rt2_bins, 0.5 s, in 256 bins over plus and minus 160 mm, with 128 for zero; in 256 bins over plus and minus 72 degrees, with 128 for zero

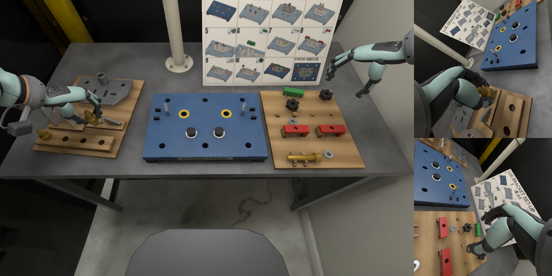R 480 -315 194, 0 -1 -100, 76 65 -1, 60, tips 13 3 104, 18 76 105, 3 76 105. L 436 289 127, 0 0 -100, -77 64 0, 20, tips 12 -23 104, 20 -55 106, 5 -56 105. Base. Head 0 50. Camera 155 0 509, 50 0 -86, 0 -100 0

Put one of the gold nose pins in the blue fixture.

0 128 128 128 128 128 128 65 128 128 128 128 128 128 128 128 128 153 19 129 129 129 146 239 128 128 128 128 128 128 128 128 128 128 128 128 128 128
